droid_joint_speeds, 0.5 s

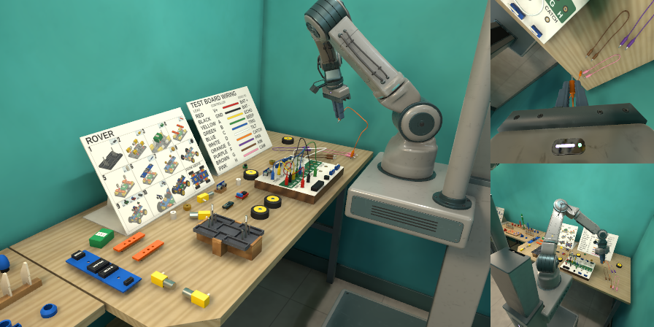R joints -23 45 -76 120 -144 -48 -128, 371 -291 219, -18 -26 -95, 84 -55 -1, 10. Torso joints 532. Base. Camera -73 1168 609, 47 -80 -38, -85 -52 2

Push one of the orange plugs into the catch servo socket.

[-0.65, 0.67, 0.02, 0.19, 0.02, 0.10, 0.61, 1.00, 0.000, 0.000, 0.000, 0.000]
